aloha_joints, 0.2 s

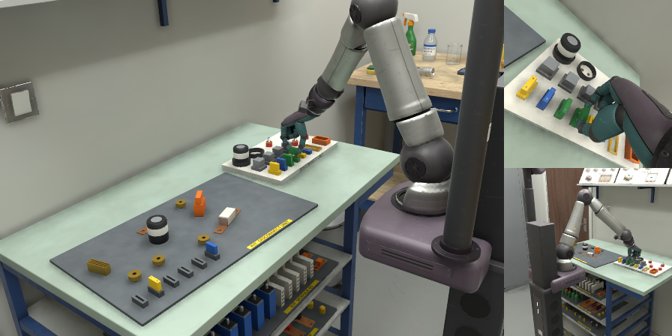R joints 8 26 -26 110 70 29 -87, 520 -175 61, 0 0 -100, 100 0 0, 13, tips 16 27 124, 16 66 125, 7 45 62, -10 43 56, -22 42 51. Torso joints 657. Base. Camera -256 1037 654, 56 -72 -41, -80 -60 -4
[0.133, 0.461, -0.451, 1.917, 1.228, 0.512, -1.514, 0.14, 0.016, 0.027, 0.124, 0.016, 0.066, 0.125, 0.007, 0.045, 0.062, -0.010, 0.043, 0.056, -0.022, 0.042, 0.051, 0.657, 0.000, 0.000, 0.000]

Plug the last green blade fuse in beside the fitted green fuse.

[0.149, 0.473, -0.433, 1.926, 1.265, 0.500, -1.555, 0.00, 0.021, 0.067, 0.106, 0.023, 0.029, 0.106, 0.007, 0.045, 0.063, -0.010, 0.043, 0.057, -0.021, 0.042, 0.052, 0.657, 0.000, 0.000, 0.000]
